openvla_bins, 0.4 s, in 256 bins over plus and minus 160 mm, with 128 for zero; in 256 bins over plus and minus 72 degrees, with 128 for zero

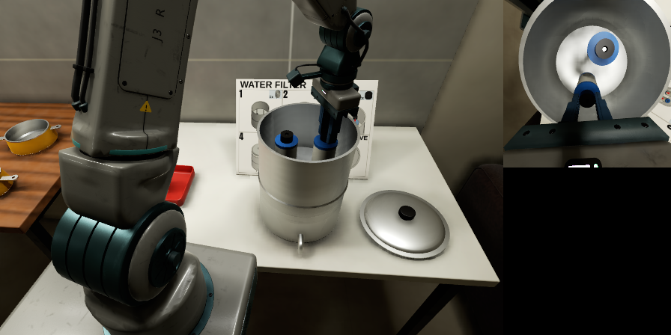R 170 -77 662, 4 73 68, -30 -64 71, 28. Base. Camera 679, -4 -73 -68

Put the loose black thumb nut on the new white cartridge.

128 130 130 128 128 128 49 128 128 128
